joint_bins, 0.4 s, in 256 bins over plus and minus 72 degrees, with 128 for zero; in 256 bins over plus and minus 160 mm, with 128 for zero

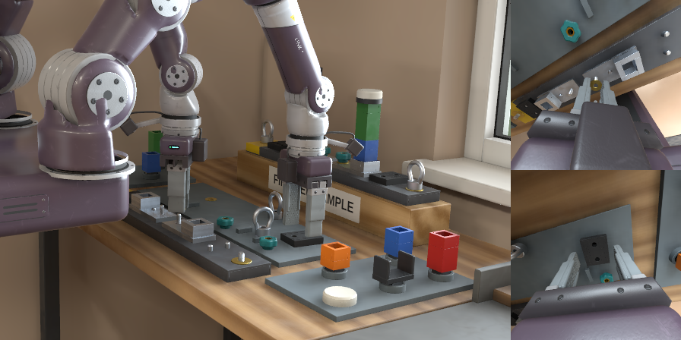R joints -5 37 18 95 0 30 11, 467 -153 42, -1 0 -100, -11 -99 0, 64. L joints -40 15 34 109 0 22 0, 303 -15 65, 0 0 -100, -65 -76 0, 22. Torso joints 650. Base. Camera -398 -1258 448, 56 80 -22, 83 -56 4

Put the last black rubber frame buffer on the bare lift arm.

128 132 130 126 127 124 129 173 128 130 129 127 128 126 128 37 128 128 128 128
